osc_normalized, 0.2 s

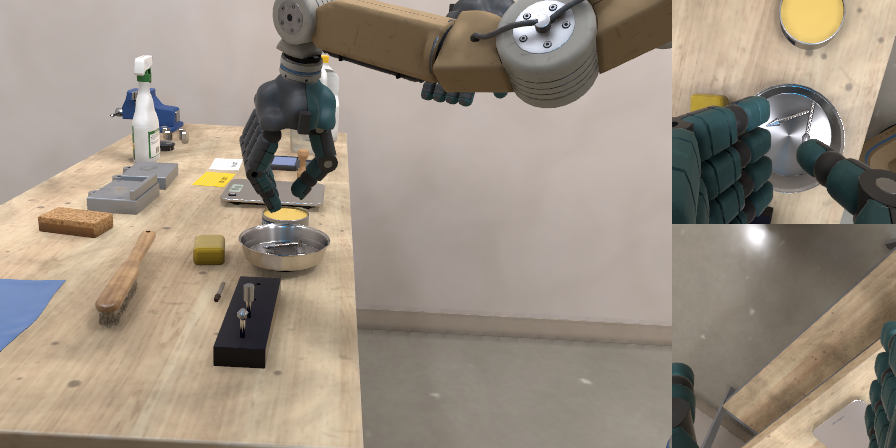R 623 23 276, 0 0 -100, 0 100 0, 156, tips 0 -96 181, 43 93 184, 14 93 184, -14 93 184, -43 93 184. L 674 456 136, 26 -10 -96, -50 -87 -4, 22, tips 0 25 180, 43 -22 184, 14 -22 184, -14 -22 184, -43 -22 184. Camera -35 1062 388, 66 -68 -32, -70 -71 6

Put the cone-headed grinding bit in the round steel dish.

[0.000, 0.000, 0.000, 0.000, 0.000, 0.000, -1.00, 0.000, 0.000, 0.000, 0.000, 0.000, 0.000, 0.000, 0.000, 0.000, 0.000, 0.000, 0.000, 0.000, 0.000, 0.000, -0.046, 0.022, 0.156, 0.000, 0.000, 0.000, 0.72, 0.000, 0.000, 0.000, 0.000, 0.000, 0.000, 0.000, 0.000, 0.000, 0.000, 0.000, 0.000, 0.000, 0.000, 0.000]
